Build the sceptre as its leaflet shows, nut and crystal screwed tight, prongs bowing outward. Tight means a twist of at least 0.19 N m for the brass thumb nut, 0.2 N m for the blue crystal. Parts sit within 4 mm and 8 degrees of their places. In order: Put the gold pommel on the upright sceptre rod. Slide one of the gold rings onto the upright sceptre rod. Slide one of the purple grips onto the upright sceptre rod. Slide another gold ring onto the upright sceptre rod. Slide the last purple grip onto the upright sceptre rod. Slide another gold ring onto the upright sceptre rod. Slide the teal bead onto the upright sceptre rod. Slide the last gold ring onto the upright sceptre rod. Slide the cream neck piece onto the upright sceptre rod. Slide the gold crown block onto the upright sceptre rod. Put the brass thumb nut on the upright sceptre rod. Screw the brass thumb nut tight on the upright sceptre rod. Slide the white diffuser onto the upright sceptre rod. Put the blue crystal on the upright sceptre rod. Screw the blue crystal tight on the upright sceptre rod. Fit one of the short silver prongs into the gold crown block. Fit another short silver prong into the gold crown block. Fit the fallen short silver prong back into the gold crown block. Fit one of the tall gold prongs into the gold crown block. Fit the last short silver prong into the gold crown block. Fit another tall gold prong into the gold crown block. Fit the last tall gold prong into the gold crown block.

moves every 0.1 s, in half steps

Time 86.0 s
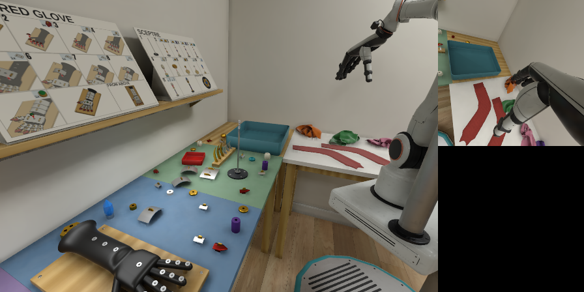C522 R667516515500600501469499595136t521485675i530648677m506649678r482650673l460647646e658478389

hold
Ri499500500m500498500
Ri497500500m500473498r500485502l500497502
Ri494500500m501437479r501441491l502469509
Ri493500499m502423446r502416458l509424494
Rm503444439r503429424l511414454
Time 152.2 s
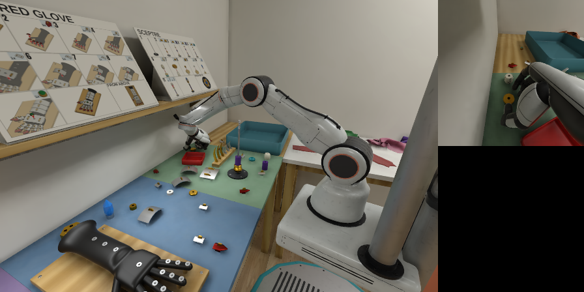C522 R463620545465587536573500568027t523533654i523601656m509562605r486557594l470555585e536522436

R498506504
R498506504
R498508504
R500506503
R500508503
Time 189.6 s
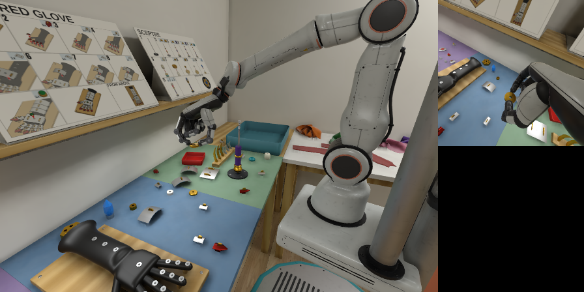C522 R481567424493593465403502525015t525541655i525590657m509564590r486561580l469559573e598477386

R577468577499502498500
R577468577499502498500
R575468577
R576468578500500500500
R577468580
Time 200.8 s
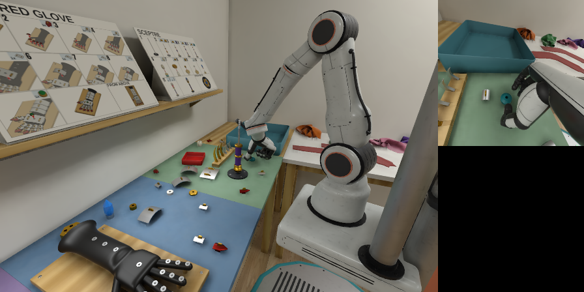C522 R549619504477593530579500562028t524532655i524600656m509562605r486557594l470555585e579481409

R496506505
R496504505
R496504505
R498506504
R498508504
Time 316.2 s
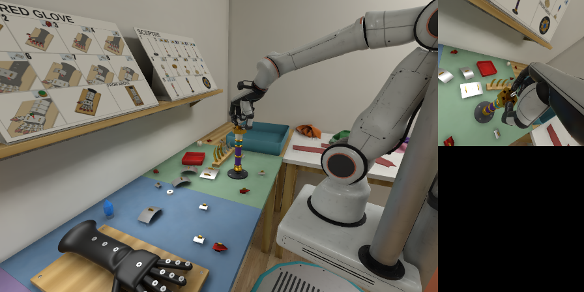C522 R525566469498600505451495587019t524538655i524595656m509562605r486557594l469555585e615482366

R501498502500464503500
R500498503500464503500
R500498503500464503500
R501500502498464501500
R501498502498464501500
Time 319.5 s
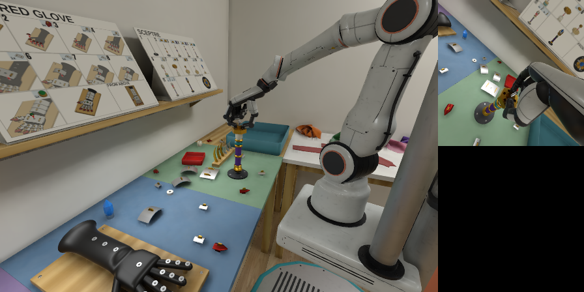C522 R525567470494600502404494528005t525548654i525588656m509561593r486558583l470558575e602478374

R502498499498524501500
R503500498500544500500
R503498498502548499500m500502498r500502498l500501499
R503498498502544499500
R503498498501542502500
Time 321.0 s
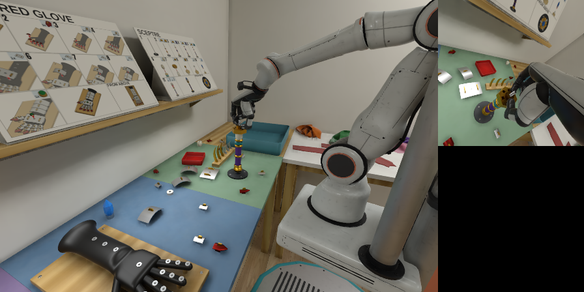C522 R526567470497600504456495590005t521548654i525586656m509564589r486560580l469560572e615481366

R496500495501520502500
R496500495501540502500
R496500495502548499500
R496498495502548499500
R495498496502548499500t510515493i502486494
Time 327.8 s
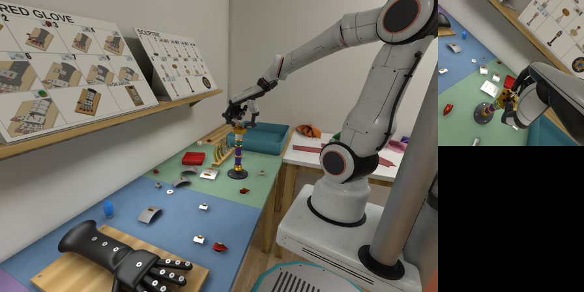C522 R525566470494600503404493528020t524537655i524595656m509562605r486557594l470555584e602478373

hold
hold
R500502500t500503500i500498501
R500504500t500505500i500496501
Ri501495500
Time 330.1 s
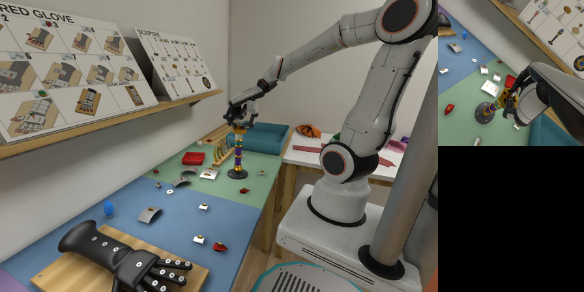C522 R525567469494600502404494528005t525548654i525588656m509561594r486558584l470558576e602478373

R502498499500542500500m500501497r500501497l500501497
R503498498500548500500t502515493i503486493m500502498r500502497
R503498500501546502500t504516493i503485493m500502498
R503498500503542500500t505516493i503484493m500502498r499502499
R502498499502538499500r499502499
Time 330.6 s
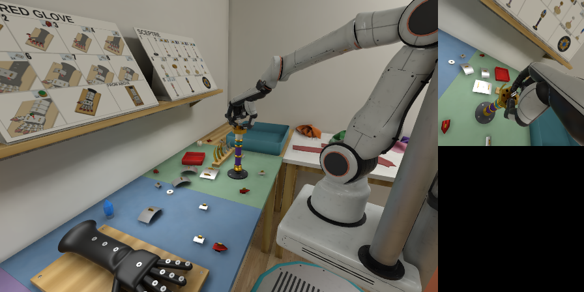C522 R525567469495600503424494564005t522549654i526587655m509564589r486560580l469559572e609480365

R503498498502538499500
R503498498502538499500
R503500498502538499500
R504500499500538500500
R503498500500530500500t509516492
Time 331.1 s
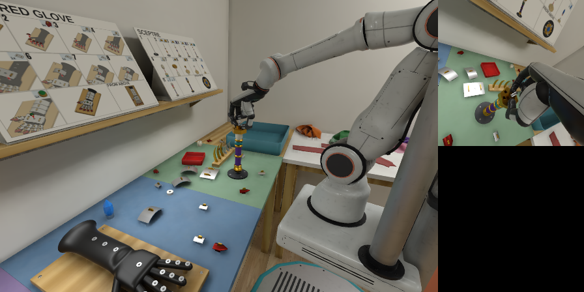C522 R525567469496600504450495586005t518549654i526587656m509564589r486561579l469559572e615482365

R503498500502518499500
Rt511517492
hold
R502500499
R500500497500508500500
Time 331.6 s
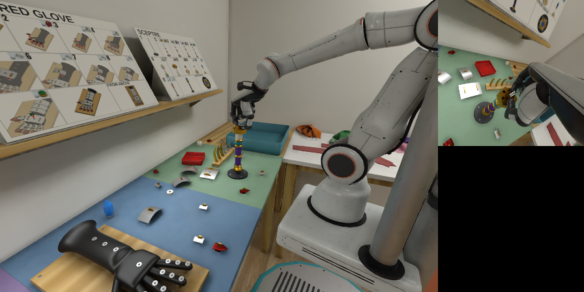C522 R526567470497600505456494590005t521549654i526587656m509564589r486561579l469559572e616481366

R498500497500526500500
R496500495500540500500
R496500495502544499500
R496500498502544499500t510517491i502486494
R495500496502544499500
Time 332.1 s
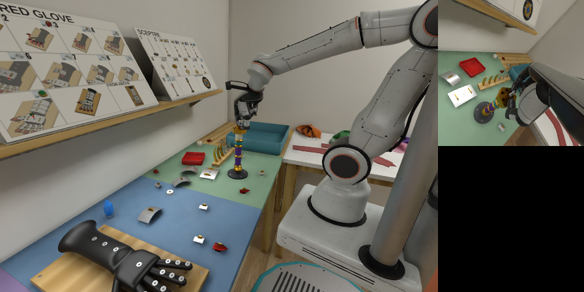C522 R526567469498600505488495599005t519549654i526586655m509564589r486561579l469559572e615480372

R493500498500536497500
R494500499500520497500
Rt512517491i502488494
R494500499499502498500
hold
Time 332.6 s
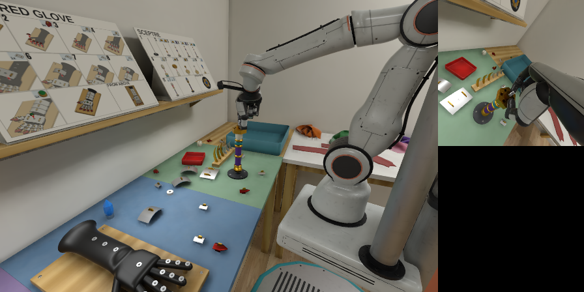C522 R527566469499600506504494600004t520549654i525585655m509564589r486561579l469559572e613479375

hold
R498500501500500500500t512518491i502488495
hold
hold
R493500500
Rt509517491i502490496
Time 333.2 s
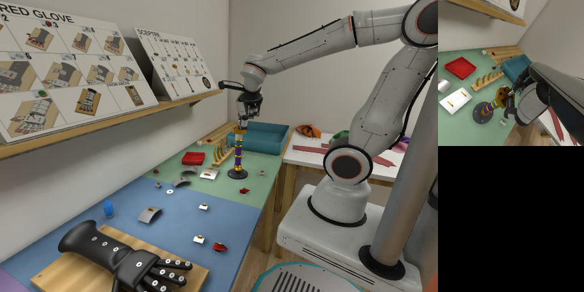C522 R527566469499600506504494600004t523549654i525585655m509564589r486561579l469559572e613479375

Rt505508496i501495498
Rt500499500i500499500
Ri500501500
Rt501498500i500502500
Rt501498500i500503500
Rt501497500i500503500
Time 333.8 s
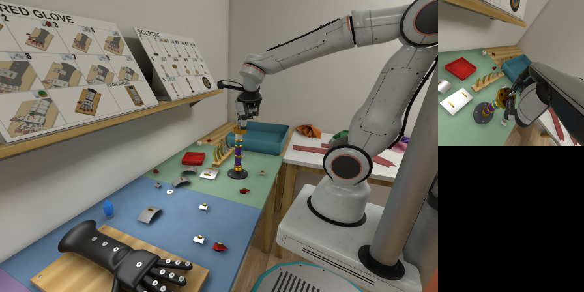C522 R527566469499600506504494600008t522546655i525588655m509564589r486561579l469559572e613479375

Rt501491502i499508500m500498507r500499502l500499502
Rt502492500i499507501m500499508r500497509l501497508
Rt501495500i499504501m500499508r500498506l501498505
Rm499500509r500496506l502497505
Rm499499508r500497505l501498504
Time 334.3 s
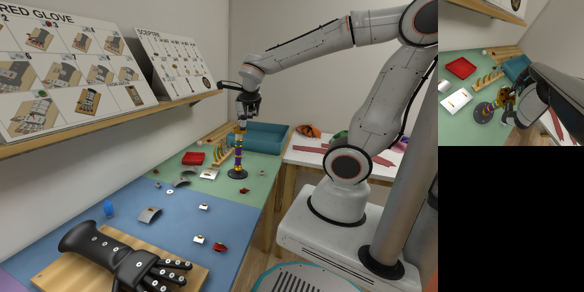C522 R526567469499600506504494600019t524538655i524595656m509563599r486558587l469556579e613479375

Rm500499506
Rr500500503
Rr500501502l500501502
Rm500500501r500501502
Rr500501502l500501502
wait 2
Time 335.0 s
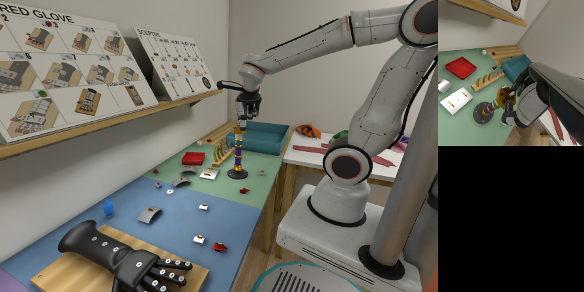C522 R526567469499600506504494600019t524538655i524595656m509561605r486557593l469555584e613479375

R493498500499488498500t501504499i500497500
R485496504499476498500i501497499m500500499
R490496503500472500500t500502499i500498500m500501500
R497498502501474502500t500501499i500497499
R503498500501484502500t501505498i501494498m500500496r500501496l501501497
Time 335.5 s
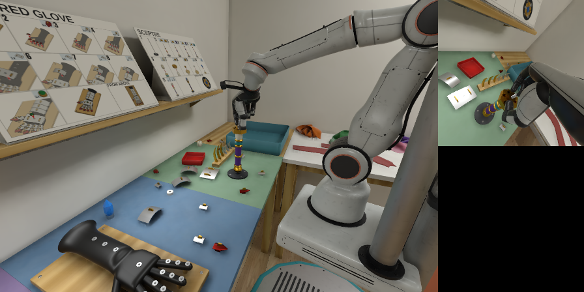C522 R524566469499600505485495599014t524541654i524592656m509562605r486557593l469556584e614480373

Rt501510497i502490496r500500496l501501496
Rt501508498i501492498m500500495r500500496
Rt500496502i499505502m500500503r500500503l500500502
Rt500498501i499502502m500500505r500500504l500499504
R498502501t501505498i501495498m500500501r500500501l500499501
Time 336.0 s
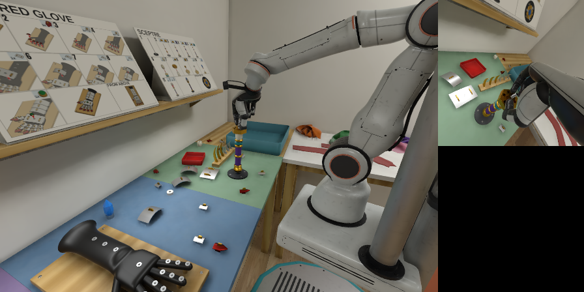C522 R524566469499600505483494598010t525543654i525589655m509561603r486557592l470556583e615480372

R500504500t501515494i502485494m500500495r500500496l501500496
Rt502517493i503484493m500500495l501501496
Rt502517494i503485494m500500495r500500496l501501496
Rm500500496r500500496l501501497
Rm500500496r500501496l501501497
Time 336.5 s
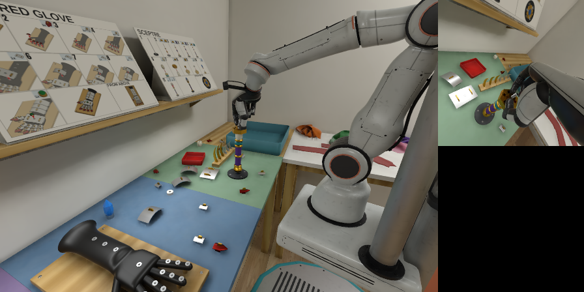C522 R524566469499600506483494598006t525546654i526585655m509562597r486557587l470557578e614480372

Rm500500496r500501496l500501497
Rm500500496r500501496l500501497
hold
Rm500501497r499501497l500501497
R500504500500504500500
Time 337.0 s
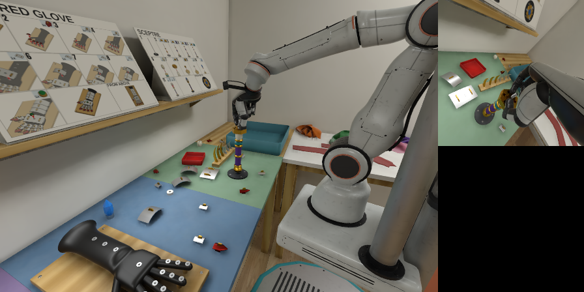C522 R524566469499600505483494598006t525546654i526585655m509562591r486558582l470558574e615480372

R500504500499522498500
R500504500499544498500m500502498r500502499l500501499
R500504500500554500500
R502504499500556500500
R502504499499556498500
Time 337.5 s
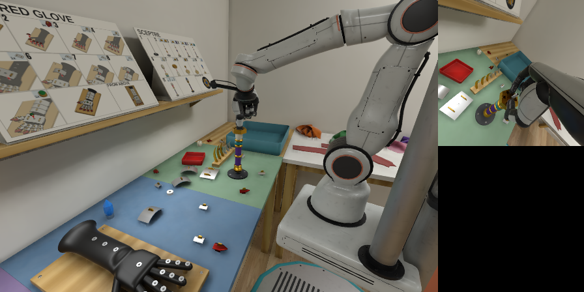C522 R524566469500600506520494598007t520547654i527585656m509564589r486560580l469560572e607478380

R503504498498558497500
R506504498499558498500
R506504495499554498500t509516492r499501499
R510504493497536500500
hold
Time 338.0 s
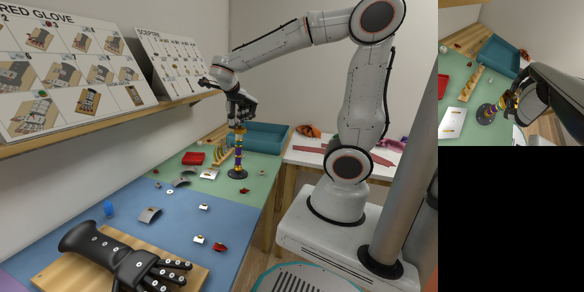C522 R523566470503600505560494580005t523548654i527584656m509564588r485561580l469560572e592477389

R511504492t504515493
hold
R502498499500500500500
hold
hold
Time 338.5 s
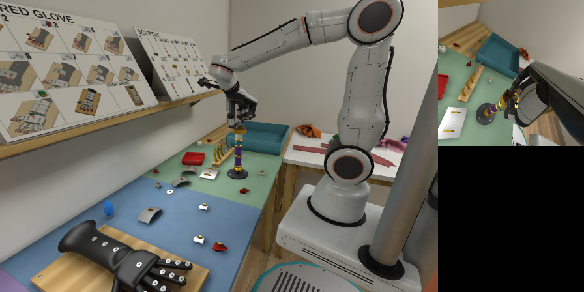C522 R523566470503600504560495580005t522548654i527584656m509564588r485561579l469560572e592477389

Rt504517493i502483492
R502498499500500500500
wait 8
Rt503510495i501490495
Rt500501500i500499500
Rt500499500i500501500
Rt500498500i500502500
Rt500497500i500503500
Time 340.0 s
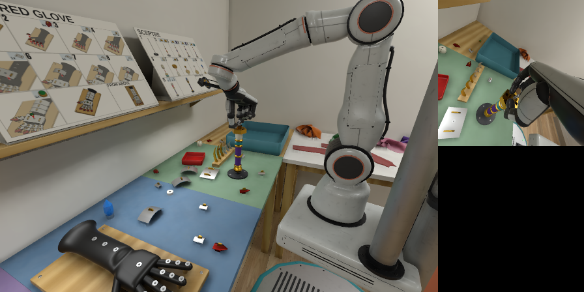C522 R523566470503600504560495580006t522547655i527585657m509564588r485561579l469560572e592477389

R501498502t500496500i500503500
R501498502t501493500i499508500m500498505r500499502l500499502
Rt501493500i498508500m500497510r500497509l501497507
Rt502495500i498506500m500498512r500499507l501498505
Rm500499510r500499504l501498507
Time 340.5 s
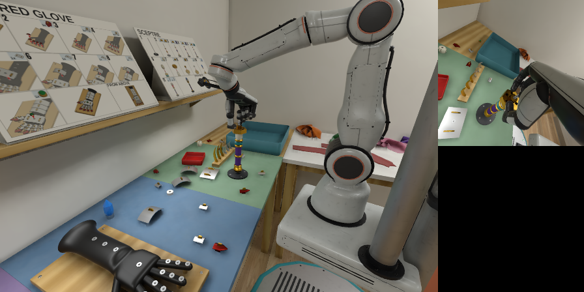C522 R523566470503600504560495580017t523539655i525594657m509561598r486558586l469557578e592477389

Rm500500503r500500503l500500504
Ri499500500m499500504l500500502
Rm499501505r500500503l501500502
Rr500500503l501500502
Rm500501506r500500503
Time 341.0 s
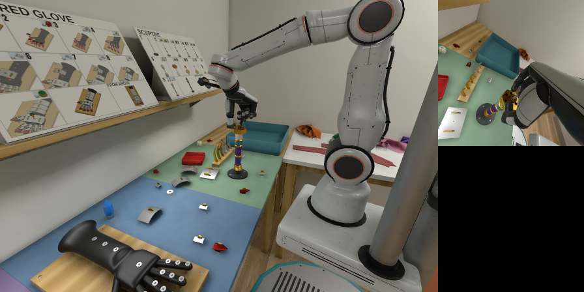C522 R523565470503600504560495580018t524538655i524594657m509561603r486558591l469557583e592477389

Rm500501507l500499502
Rr500499502
Rm500502506l501499501
Rm500502506
R506496495500502500500t500498500i500502500
R517476482501504502500m500502505
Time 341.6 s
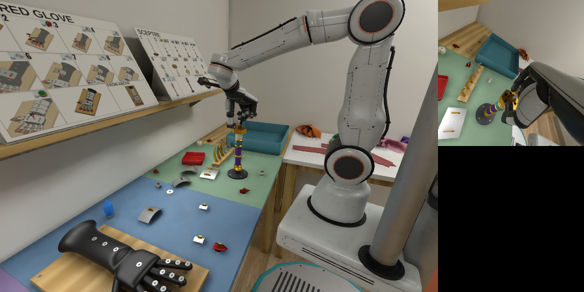C522 R523564469504600505561494579019t524538655i524595657m509562608r486557593l470556584e592477389

R516462461504508505500t500499500
R498460434512512509500m500500498
R473486420518514511500m500499497
R454522425518514514500m500499497
R442552436514514515500m500499497
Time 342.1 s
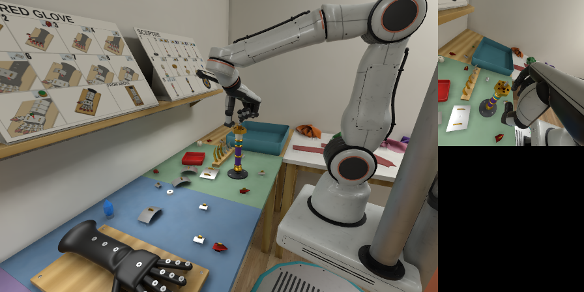C522 R519560454495598517570491571021t524537655i524597657m509562607r486557593l470556584e598477386

R438566447511514514500
R439572455508510514500m500500499
R440576460505508514500
R443576463505508514500
R442578466505508514500
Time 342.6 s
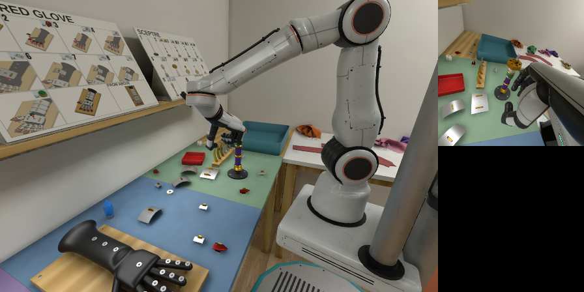C522 R504577443487595527578492563021t524537655i524597657m509562605r486557593l470556585e580478389

R442580469506508511500
R442582469506510511500
R440582470504510512500
R437578472504512512500
R434574475503516510500
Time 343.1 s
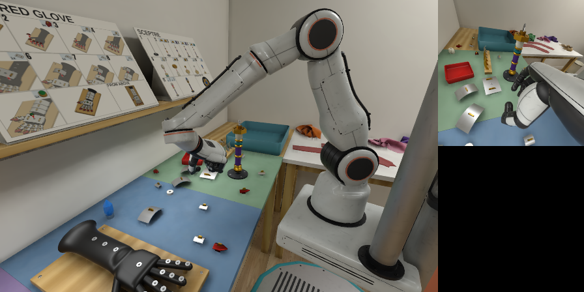C522 R485601434482591537585496552021t524537655i524597657m509562605r486557593l470556585e555487387

R428570474500520507500
R422562476499526506500
R417546482495532504500
R416534485491534502500
R422524488488534501500
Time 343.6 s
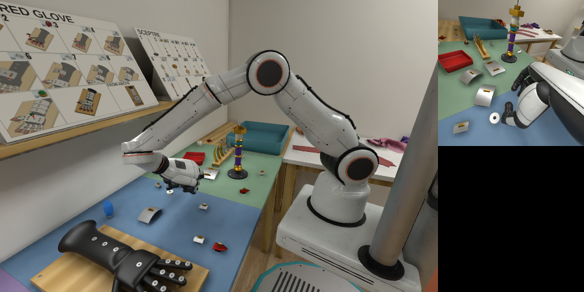C522 R464615428491591540596498527021t524537655i524597657m509562605r486557593l470556585e528508388

R431516491490532503500
R444512495490526503500
R459508495491518504500
R478504497495510504500
hold
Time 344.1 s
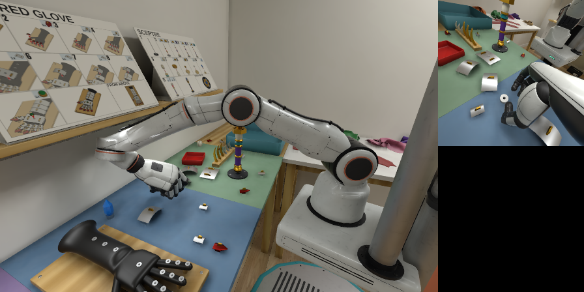C522 R451618426500594534600499504021t524537655i524597657m509562605r486557593l470556584e516527391

hold
R501498502500498503500
hold
hold
hold
hold
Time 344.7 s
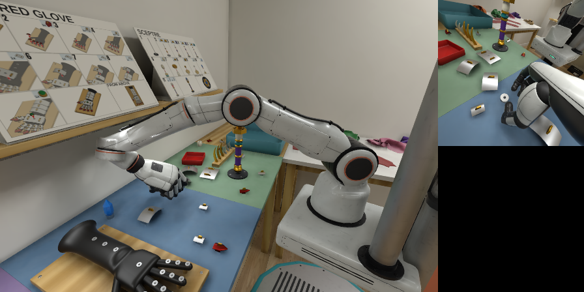C522 R451619426498594534600500505021t524537655i524597657m509562605r486557593l470556584e517526391

R503496500
hold
hold
hold
R502498503
R504502505
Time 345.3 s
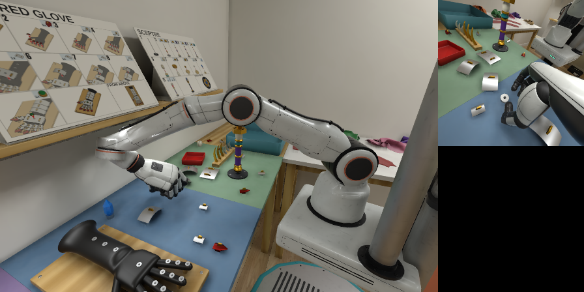C522 R451618426498594534600500505021t524537655i524597657m509562605r486557593l470556584e517526392

R503504508
R503504508
R503504508
R503506508
R503506508
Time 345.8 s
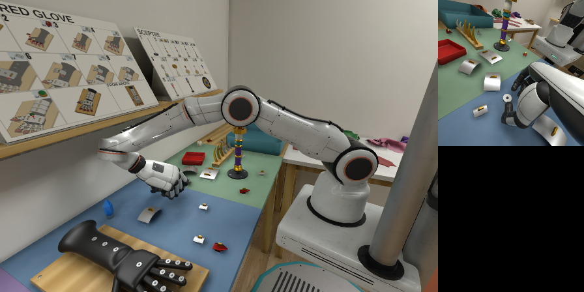C522 R451621428498594534600500505021t524537655i524597657m509562605r486557593l470556585e516527392

R503504508
R505506506
R504506505
R504506505
R502506506
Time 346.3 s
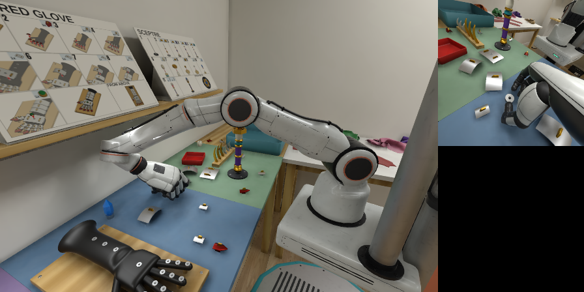C522 R452623430498594534600500505021t524537655i524597657m509562605r486557593l470556585e516527393

R504508505
R502508503
R504508502
R501508502
R501506502
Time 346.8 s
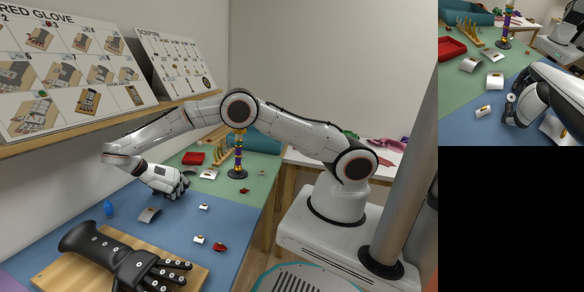C522 R452625431498594534600500505020t524537654i524597656m509562605r486557593l470556585e515529394

R503498500
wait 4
Ri499500500
Rt500505500i500495500
hold
hold
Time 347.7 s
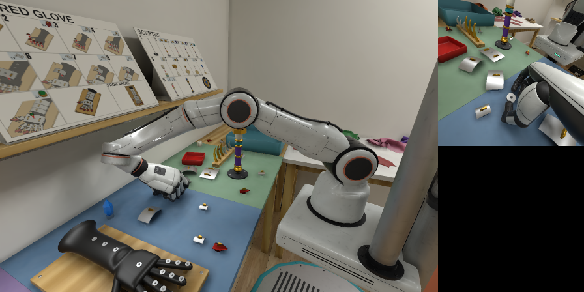C522 R452625431498594534600500505015t524541655i524593656m509562605r486557593l470556584e516528394

Ri500495500
Rt500501500
Rt500501500i501495500
Rt500503500i501495500
Rt500499500i500499500
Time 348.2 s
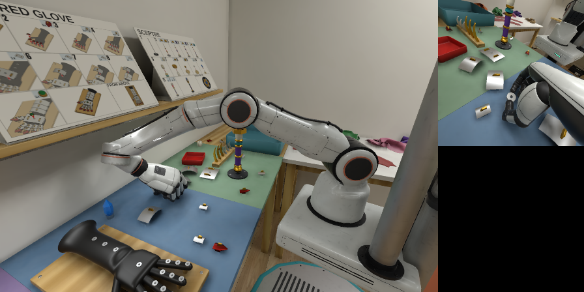C522 R452625430498594534600500505010t524543655i525588657m509562605r486557593l470556585e516528394

Rt500502499i500498498m500500499r500500499l500500499
Rt501506498i501495497m500500496r500500496l500500496
Rt501509497i501492496m500499495l501500496
Rt501508497m500500495r500500496l501501496
Rt501506498i501494498m500500495r500500496l501501496
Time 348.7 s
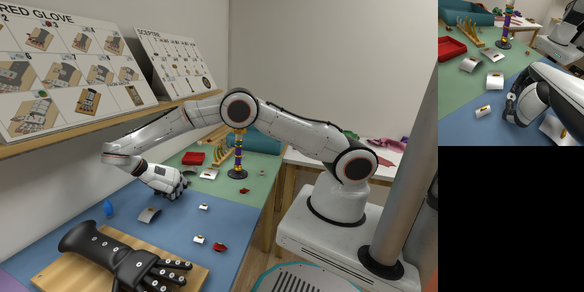C522 R452625431498594534600500505008t525544654i525587656m509561600r486557589l470556580e516528394

R514490499501498502500t500503499i500496499m500500496r500501496
R537474500504496502500m500500496r500501496l501501497
R563464501507492502500i501496499m500500496r500501496l500501497
R582466504508490504500t500505498i501495498m500500496r500501496l500501497
R592470506510490503500t501507498i501494498m500500496r500501496l500501497
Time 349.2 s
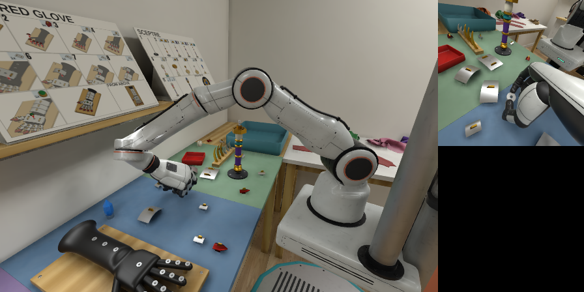C522 R463619431493592538599503511009t524543654i525586656m509561593r486558583l470558575e525512392

R598460512510490503500t501507497i501493497m500501497
R598448517508492504500t501508497r499502498l500501498
R592436524505496504500t501509497i502492497m500502498
R581430529503498500500r499502499
R572424533i501491497
